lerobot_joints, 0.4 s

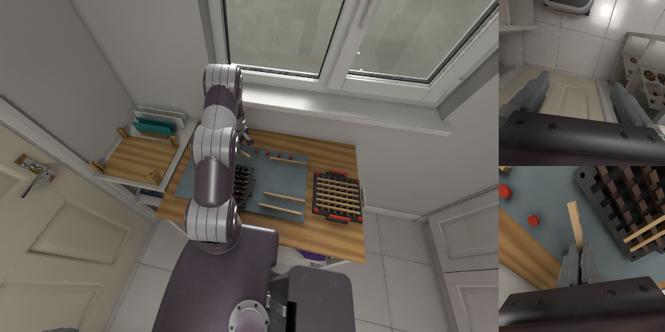R joints 84 55 5 94 0 25 -55, 104 -623 94, 0 -1 -100, 48 88 -1, 8. L joints -5 13 30 110 0 27 5, 383 157 204, 0 0 -100, 0 100 0, 94. Torso joints 784. Base. Head -80 58. Camera -47 -71 845, 9 -52 -85, -98 -18 0
{"right_j1.pos": 84.3, "right_j2.pos": 54.7, "right_j3.pos": 5.4, "right_j4.pos": 94.3, "right_j5.pos": -0.1, "right_j6.pos": 25.1, "right_j7.pos": -55.3, "right_grip.pos": 8, "left_j1.pos": -5.4, "left_j2.pos": 13.3, "left_j3.pos": 29.9, "left_j4.pos": 109.9, "left_j5.pos": 0.0, "left_j6.pos": 27.0, "left_j7.pos": 5.4, "left_grip.pos": 100, "t1.pos": 783.5, "forward.pos": 0.0, "left.pos": 0.0, "turn_left.pos": 0.0, "pan.pos": -79.9, "tilt.pos": 57.9}

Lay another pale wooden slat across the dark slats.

{"right_j1.pos": 80.1, "right_j2.pos": 45.3, "right_j3.pos": 13.3, "right_j4.pos": 110.8, "right_j5.pos": 0.3, "right_j6.pos": 10.4, "right_j7.pos": -21.6, "right_grip.pos": 0, "left_j1.pos": -5.4, "left_j2.pos": 13.3, "left_j3.pos": 29.9, "left_j4.pos": 109.9, "left_j5.pos": 0.1, "left_j6.pos": 27.0, "left_j7.pos": 5.3, "left_grip.pos": 100, "t1.pos": 783.5, "forward.pos": 0.0, "left.pos": 0.0, "turn_left.pos": 0.0, "pan.pos": -79.9, "tilt.pos": 57.9}
